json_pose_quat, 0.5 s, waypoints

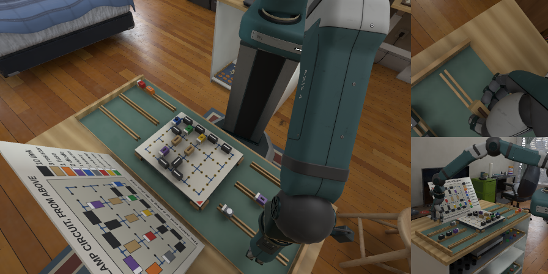R 631 190 93, -60 7 -80, 80 -9 -60, 11, tips 18 49 120, 23 74 99, 5 75 104. Base. Camera 785 68 599, -53 -20 -83, -43 90 5
{"arm": {"position": [0.631, 0.190, 0.093], "rotation": [0.236, -0.708, -0.632, 0.210], "gripper": 0.011, "thumb": [0.018, 0.049, 0.120], "index": [0.023, 0.074, 0.099], "middle": [0.005, 0.075, 0.104]}, "base": [0.000, 0.000, 0.000]}

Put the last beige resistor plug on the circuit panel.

{"arm": {"position": [0.608, 0.088, 0.106], "rotation": [0.163, -0.488, -0.813, 0.273], "gripper": 0.000, "thumb": [0.019, 0.057, 0.115], "index": [0.023, 0.073, 0.099]}}
